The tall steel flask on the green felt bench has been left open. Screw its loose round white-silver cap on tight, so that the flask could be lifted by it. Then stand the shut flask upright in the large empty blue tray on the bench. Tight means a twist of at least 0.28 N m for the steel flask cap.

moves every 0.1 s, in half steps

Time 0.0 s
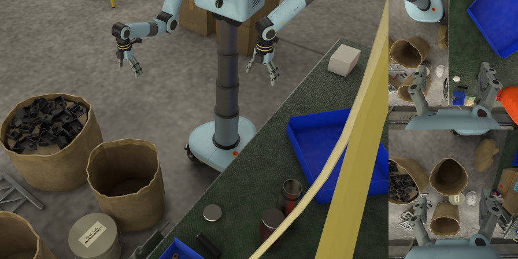C547 R407787618500600499579499439104e453756678 L559749553499600500579501438104e618644578

hold
L502490488496496500500
L504478463489490499500
L509460434479484500500
L514442409470478500500
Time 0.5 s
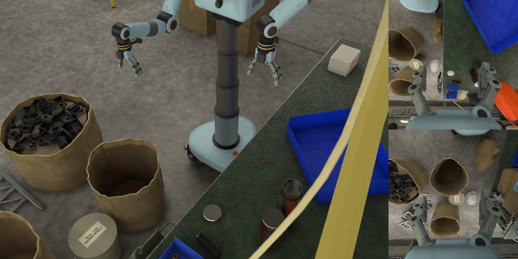C547 R407787618500600499579499439104e453756678 L560743543500599490584495445104e619643579

L518432398466472499500
L518426393465470501500
L520424394463472505500
L521424395462472506500
R502498501 L523424396461472508500
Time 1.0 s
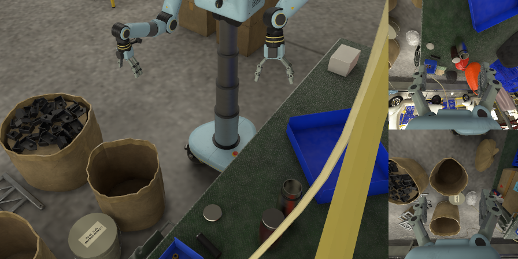C547 R407787618500600499579499439104e453756678 L565724515503592460595485473104e620640583

L525422397461474508500
L525420397460474510500
L525418397460476510500
L526418400457476511500
L527418401457478513500
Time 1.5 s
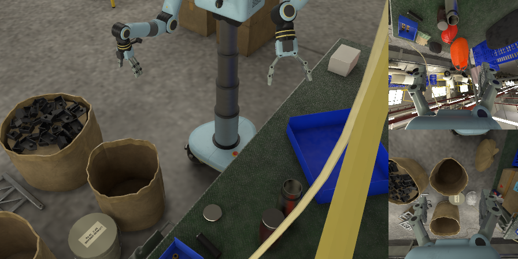C547 R407787618500600499579499439104e453756678 L572704488508573432599490500104e618636584

L527422410459482512500
L523430421465484510500
L516444438472488510500
L511458456478492506500
L507474474485496503500
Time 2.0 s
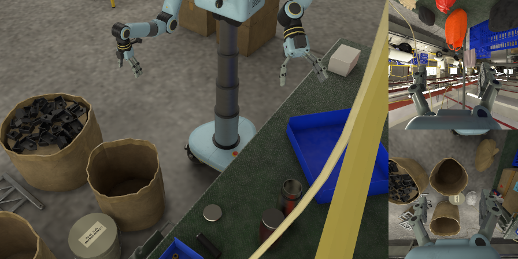C547 R407787618500600499579499439104e453756678 L577689471511555417599500513104e613635582

L503490490493498501500
L501498498
hold
hold
R499502502
R499506502e500506500 L502506501e500508500
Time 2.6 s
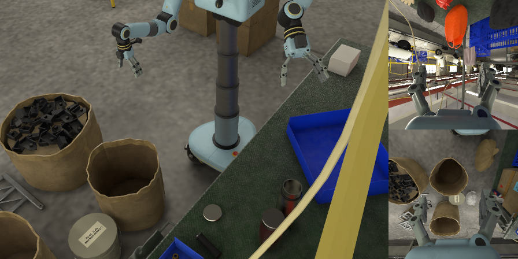C547 R407787618500600499579499439104e453756678 L577688470512553416599500514104e612635582

R502512501e500514500 L502514501e500514500
R502520501e500522500 L500520500e500522500
R500526500e500528500 L500526500e500528500
R499532502e500534500 L499532502e500534500
R500538500e500540500 L499538502e500540500
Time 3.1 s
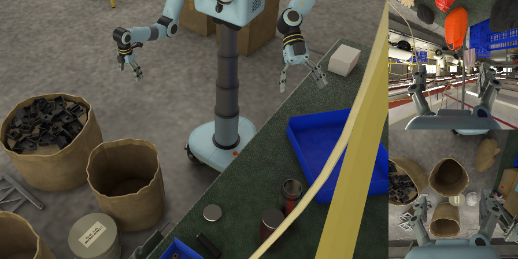C547 R407794618500600499579499439104e453763678 L577696470512553416599500514104e612641581

R502544501e500544500 L501542503e500544500
R502550501e502546501 L502550501e501548498
R500552500e501546503 L500552500e502548496
R500550500e502544501 L500550500e501546498
R499542502e500542500 L499542502e500542500
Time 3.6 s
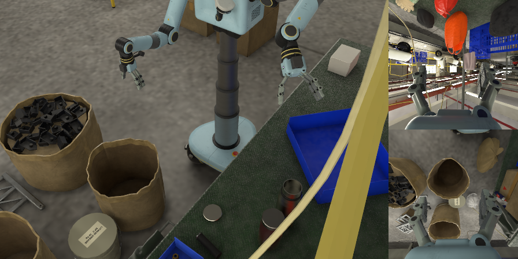C547 R407807618500600499579499439104e453774678 L577709470512553416599500514104e613653581

R499540502e500542500 L499540502e500542500
R501544503e500544500 L501542503e500544500
R502542501e500544500 L502542501e502544501
R500540500e500544500 L500542500e500544500
R500542500e500544500 L500542500e500544500
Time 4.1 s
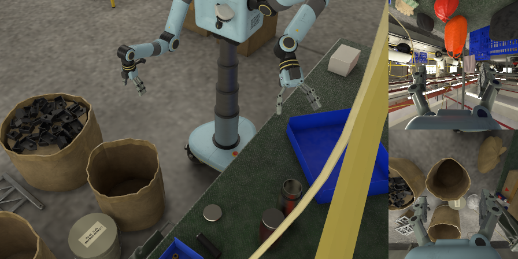C547 R407819618500600499579499439104e453786678 L577720470512553416599500514104e613665581

R500546500e500544500 L499544502e501544498
R500544500e500544500 L499542502e501544498
R500540500e500544500 L500540500e500544500
R500542500e500546500 L502542501e501544498
R500544500e500544500 L502542501e503544499
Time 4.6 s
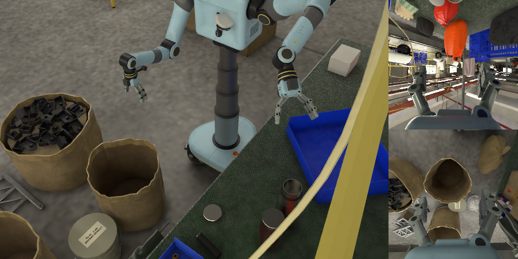C547 R407830618500600499579499439104e453798678 L577732470512553416599500514104e613676581

R499542502e500544500 L499542502e501544498
R500544500e500546500 L500544500e501544498
R500546500e500546500 L500544500e501546498
R502546501e500546500 L502542501e503544499
R501544503e500544500 L502540501e503544499
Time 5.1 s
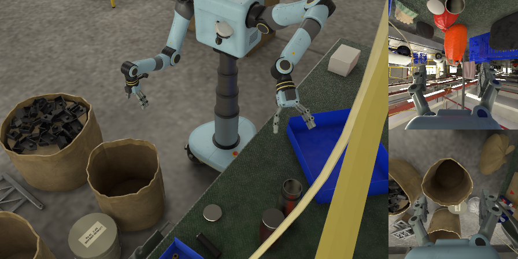C547 R407842618500600499579499439104e453809678 L577743470512553416599500514104e613688580

R501544503e500544500 L501538503e503542499
R501550503501500498500e500544500 L499542502e501544498
R503550504e500544500 L500544500e501544498
R501548503503500499500e500544500 L500542500e501544498
R502546501e501544498 L500538500e503542499
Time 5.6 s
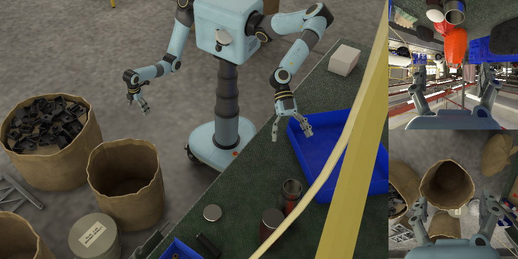C547 R407855619501600501579500439104e453821678 L577754470512553416599500514104e614700580

R504550502501500498500e500546500 L500540500e503544499
R503552504501500498500e501546503 L500542500e504546497
R503550504e500546500 L501542503e504544497
R503548504503500499500e500544500 L501540503e504544497
R503550504e500544500 L502540501e504544497
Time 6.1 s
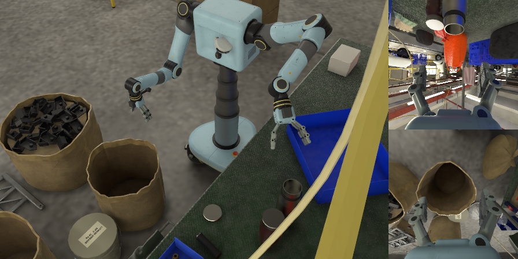C547 R408869619502600502579500439104e453833678 L577765470512553416599500514104e615711580

R501550503501500498500e500544500 L500540500e502544496
R503550504501500498500e500546500 L500538500e501544498
R503550504501500498500e500546500 L500538500e504546497
R503552504503500499500e500546500 L502540501e504546497
R503554504504500497500e500546500 L502542501e504546497
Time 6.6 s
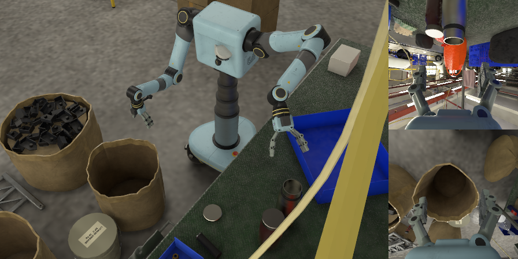C547 R409882620504600504579500439104e453845679 L577776470512553416599500514104e616723579

R504552505e500546500 L500540500e505546498
R504552505501500498500e502546501 L499538502e505546498
R504550505503500499500e500546500 L501536503e505546498
R503548504e498546499 L502534501e505546498
R503540504501500498500e496546498 L502530501e504544500
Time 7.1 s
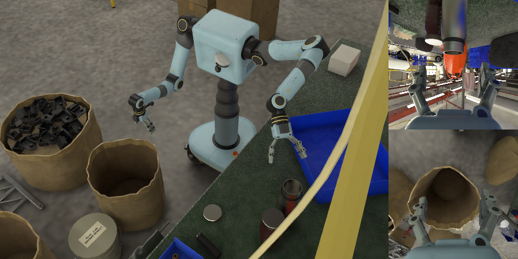C547 R409896621505600506579500439104e454857679 L577786470512553416599500514104e618736579

R503530504501500498500e498534499 L502520501e504534500
R501520503e498520499 L501512503e503522499
R500510500e498508499 L502506501e500510500
hold
L500500500
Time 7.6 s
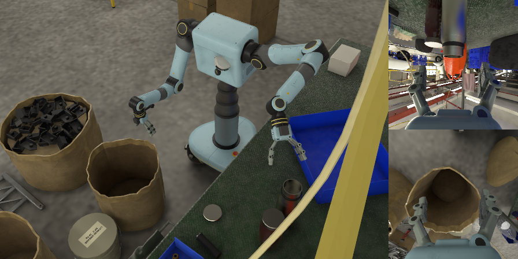C547 R410899621506600506579499439104e453862679 L577788470512553416599500514104e619741579

hold
hold
hold
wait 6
L502518492496500500500
L503538481491500500500
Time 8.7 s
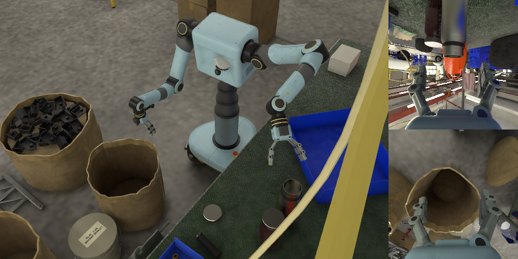C547 R410899621506600506579499439104e453862679 L577789469512552415599500514104e619742578

L504564468488500498500
L504576459483500498500
L504578452481500497500
L506572448483500498500
L505560446487500499500
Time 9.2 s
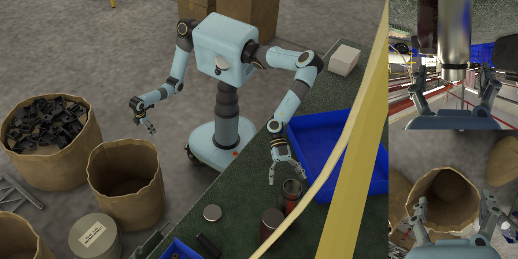C547 R410899621506600506579499439104e454862679 L579808458513540409599500514104e611748568

L506548444488500500500
L505534450491500500500
L504526459494502499500
L502516471
L501510482496500498500
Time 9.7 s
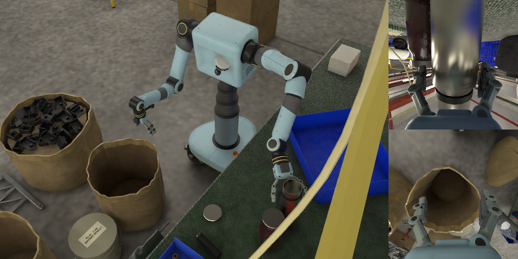C547 R410899621506600506579499439104e453862679 L580817446513533407599500514104e598753560

L500502491
L501500498
hold
hold
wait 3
L502496501
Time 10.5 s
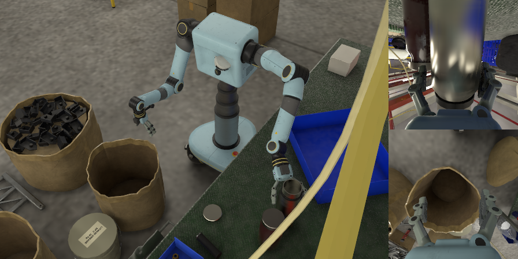C547 R410899621506600506579499439104e453862679 L581818445514532406599500514104e596754560

hold
hold
hold
L500500500500500500460
L500500500499500502460
L500498500499500502460
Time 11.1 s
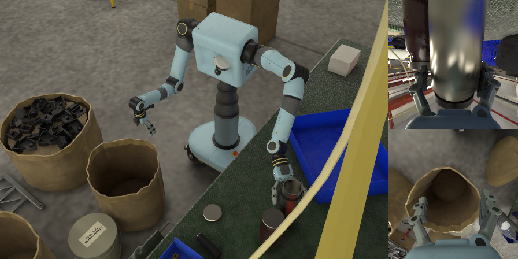C547 R410899621506600506579499439104e453862679 L581817445514532406599500514096e596754560

L499500502500500500460
L499500502500500500490
L499500502500500500490
L499492502502500501490
L500480504
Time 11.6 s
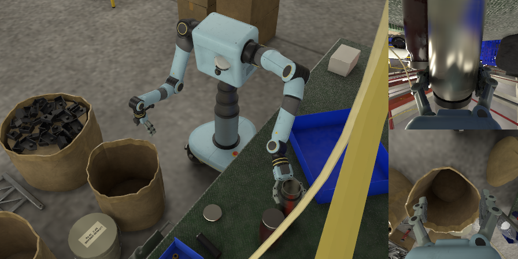C547 R410900621506600506579499439104e453862679 L581817445514533406599500514087e597754560

L499470522500498500500
R501498503 L500472550498494499500
L498480574497492501500
L495490587499490502500
L496496594499490502500
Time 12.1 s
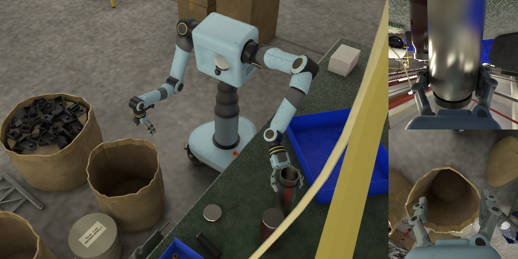C547 R410899621506600506579499439104e453862679 L580813459518533407598500519087e608750566

L495498596500490500500
L496500589500490500500
L496502578500492500500
L497510560497494501500
L498520540497494501500
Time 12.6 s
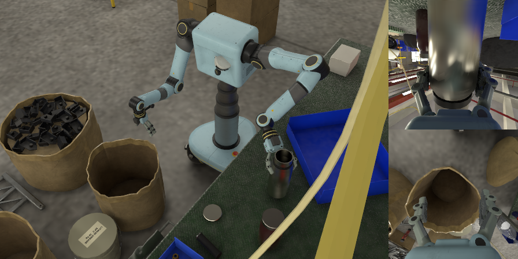C547 R410899622506600506579499439104e453862679 L578814480525533409596500526087e621755571

L500524521
L500520509
L500512504
hold
hold
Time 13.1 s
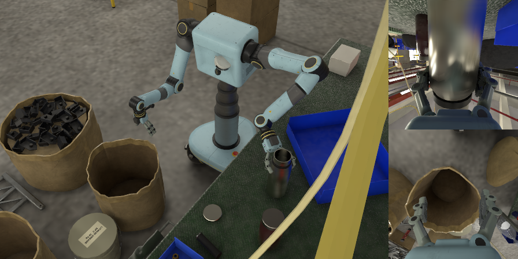C547 R410899622506600506579499439104e454862679 L578817483526532409596501528087e620756570

L500508500503500499514
hold
hold
hold
L499496506
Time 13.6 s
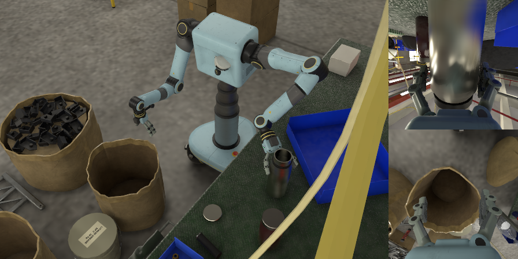C547 R410899622506600506579499439104e453862679 L578818483527532409596501528103e619756570

L494486519
L488474542
L483458568
L478448586501500503500
L478450586503496515500
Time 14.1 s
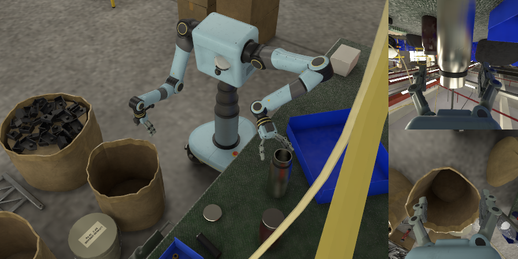C547 R410899622506600506579499439104e453862679 L573809498526534409596502528104e627759575

L483462573506492531500
L487480543509488546500
L489496519510486556500
L484502505511486563500e526626498
R500500500 L474500497512486566500e511600497
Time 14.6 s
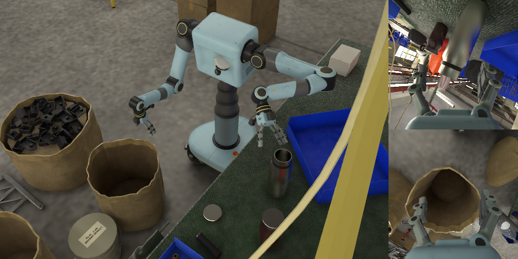C547 R410900622506600506579499439104e453862679 L569805507514552416582542540104e636777578

Re498500499 L466496491513488567500e503538499
L464488487515486568500e495544493
L461486480519486570500e470610476
L456486471522486567500e448634462
L449488465523486565500
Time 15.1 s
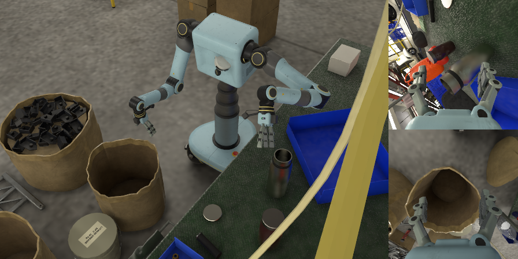C547 R410899621506600506579499439104e453863679 L559802501488568427539571559104e631799574

L442488461526484565500
L437496456531484563500
L432500449535482561500
L428512444540478556500
L423524441542474553500
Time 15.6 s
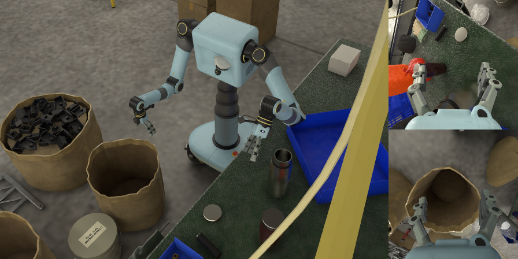C547 R410900622506600506579499439104e454862679 L541802489459574447490554583104e604817562

L419544439545468548500
L417560440546464541500
R500500500501500498500 L420576442543460533500
L426588448539456524500
L437600453532452516500
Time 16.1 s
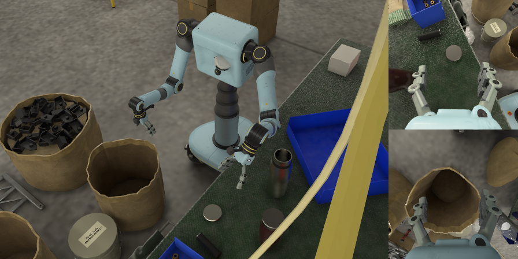C547 R410900621506600507579499439104e453862679 L520821474450578462450510586104e576820557

L445606458526450510500
L456604464520454504500
L467592473515460502500
L478574481509468500500
L486556488503476499500
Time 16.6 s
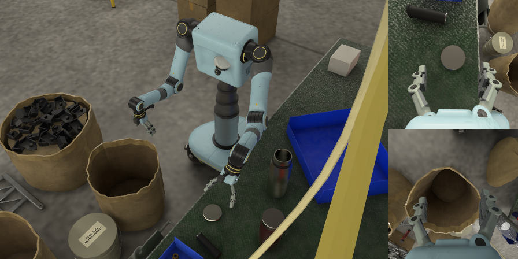C547 R410900621506600507579499439104e453862679 L510844466461582459423495564104e561822559

L495534493501484498500
L501516498
hold
hold
L493510492501496498500
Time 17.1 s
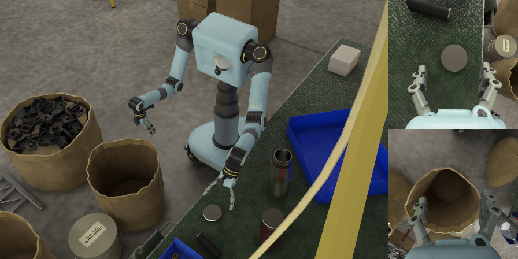C547 R410900621506600507579499439104e453862679 L509847465463583457420495560104e559824560

L482520483501494498500
L476530478500494500500
L478534478500494500500
R502498501 L481534480
L485528485
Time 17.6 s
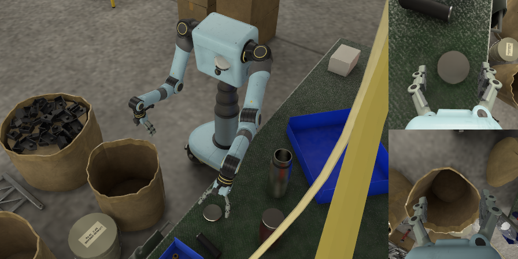C547 R410900621506600507579499439104e453862679 L503855460466583457417495556104e552817559

L491520491
L497510494
L499504497
hold
hold
hold
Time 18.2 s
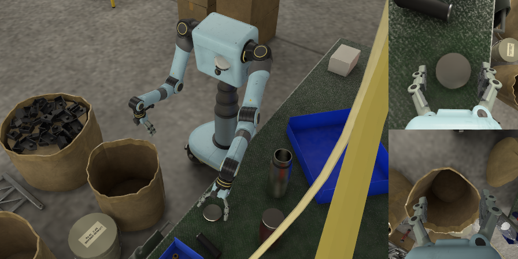C547 R410900621506600507579499439104e453862679 L503858458466583456417495556104e550814558

L500498500500498500460
L500498500500498500460
L499498502500500500460
L501498503500500500460
L502500501500500500460
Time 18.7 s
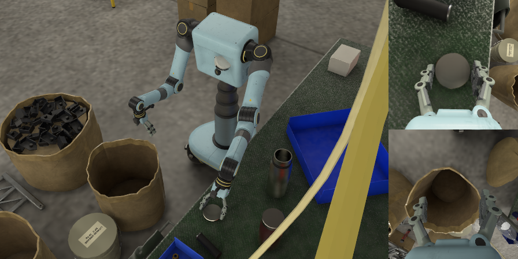C547 R410900622506600507579499439104e453862679 L502857459466583456417495555077e550814558

L503502499500500500490
L501502498500500500490
L500502500500500500490
L504502505502500496500
L510502515508500493500
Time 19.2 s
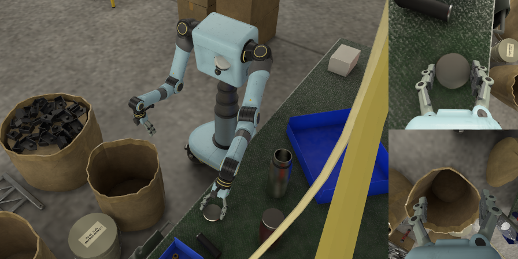C547 R410900621506600507579499439104e453862679 L503857459466584457417495555077e550814558

L519504529516502488500
L527504542521502482500
L533506552526502478500
L538508560529502477500
L540510563531502476500
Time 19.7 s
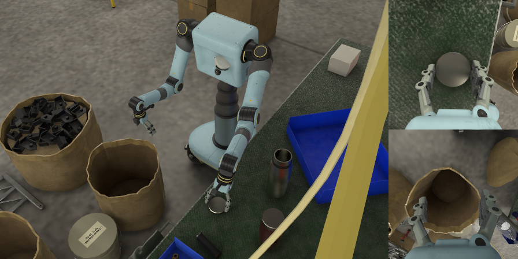C547 R410900622507600507579499439104e453862679 L509858469479594473417497556077e551815558

L543512563532502474500
L540512561530502475500
L535514556526502478500
L531514547521502482500
L525514537519502486500
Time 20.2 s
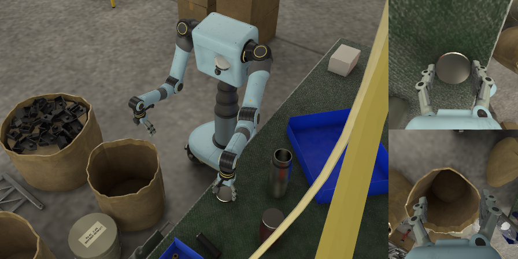C547 R410900622507600507579499439104e453862679 L518858483496600494418500557077e550816559

L518514526513500489500
hold
L505514507504500497500
hold
hold
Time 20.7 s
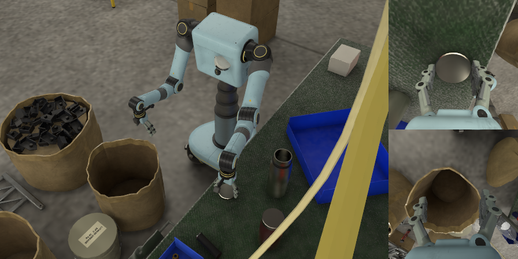C547 R410900622507600507579499439104e453862679 L520858485500600499418501557077e550815559

L504514505503500499516
hold
hold
hold
hold
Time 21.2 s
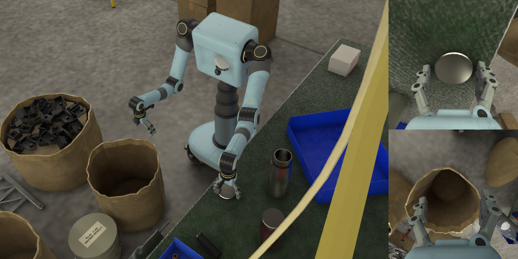C547 R410899621506600507579499439104e453862679 L521860486500600500417500556093e550816559

L496498498
hold
hold
hold
L500498500500500500460
L500498500500500500460
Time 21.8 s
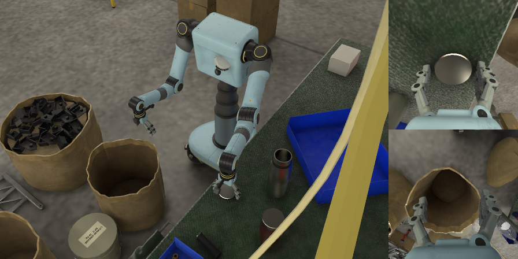C547 R410900621506600507579499439104e453862679 L520860485500600500418500557091e550815559

L500498500500500500460
L502500501500500500460
L502500501500500500490
L502500501500500500490
L502498501500500500490
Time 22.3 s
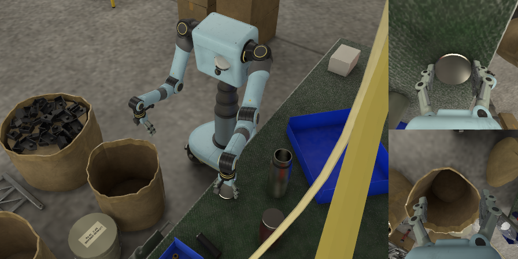C547 R410900621506600507579499439104e453862679 L520860485500600500418500557078e550815558

L502486501
L501472503
L510466508496504503500
L518474512493506505500
L527486517492508507500
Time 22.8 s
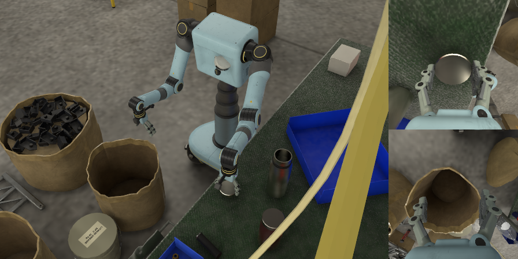C547 R410900621507600507579499439104e453862679 L522854487498600497419501558078e553819559

L530492521492508507500
L530494524492508507500
L530496521492508507500
L525498516494508506500
L520498513497506505500
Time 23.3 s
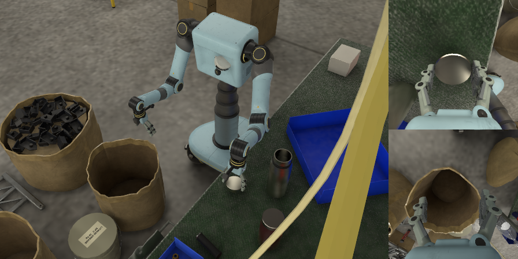C547 R410900621507600507579499439104e453862679 L529853492492599489423501564078e566830563

L511498509498504504500
hold
hold
hold
L499498502
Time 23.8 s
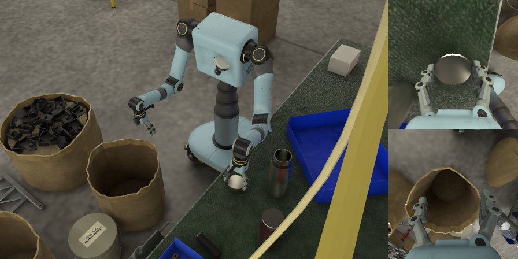C547 R410900621506600507579499439104e453862679 L531853493490599488424500566078e568832563

R500494500 L499492502
R500486500e500488500 L500486500e499488502
R500476500e502476501 L502476501e501476503
R500468500499500502500e502466501 L502468501e500466504
R499464502e502460501 L501462503e500460504
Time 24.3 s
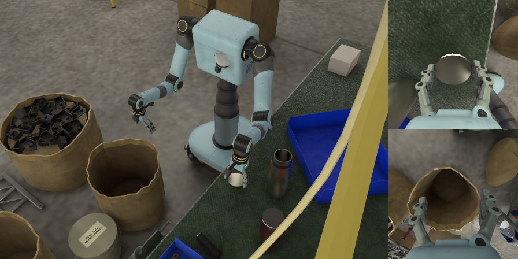C547 R410894621506600507579499439104e453858678 L531847493490599488424500565078e568827563

R500456500e499454502 L500454500e498454504
R500448500e498452499 L500446500e498450504
R502448501e498452499 L500446500e497450501
R501454503e500454500 L502454501e500454504
R501460503e501454503 L502458501e500456504
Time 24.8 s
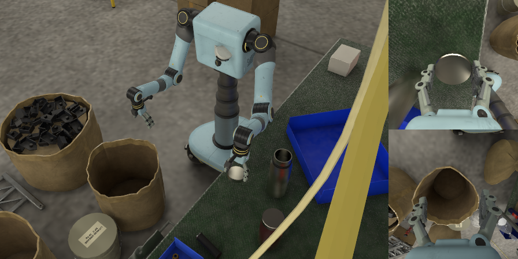C547 R410881621506600507579499439104e453846678 L531834493490599488424500566078e567814564

R500458500e499454502 L499458502e500456504
R500456500e500454500 L499456502e500456504
R500456500e500454500 L499456502e500456504
R502458501e499454502 L500458500e500456504
R502458501e499454502 L500456500e501456503
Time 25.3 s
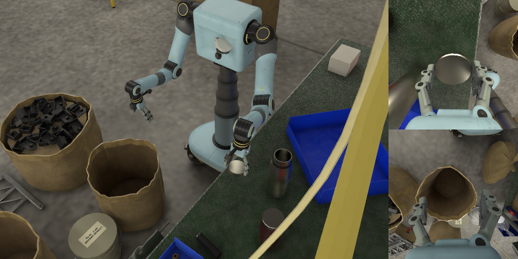C547 R410870621506600507579499439104e453834679 L531823493490599488424500566078e567802565

R501458503e499456502 L502458501e501456503
R499458502e499456502 L502458501e501458503
R500460500e500456500 L500460500e500458504
R500460500e500456500 L500460500e500458504
R502460501e500456500 L500460500e501458503
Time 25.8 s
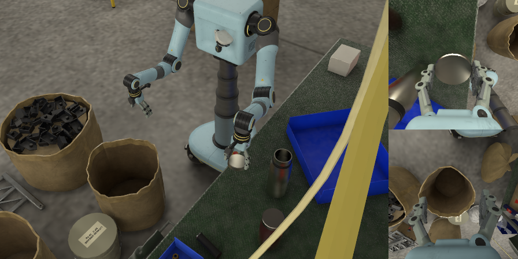C547 R409860621506600507579499439104e454822679 L531813493490599488424500565078e567790565

R501458503e499456502 L501456503e501458503
R502458501e500456500 L499456502e501456503
R500460500e500456500 L500458500e501456503
R500458500e500456500 L500458500e501456503
R500456500e498456499 L502454501e501456503
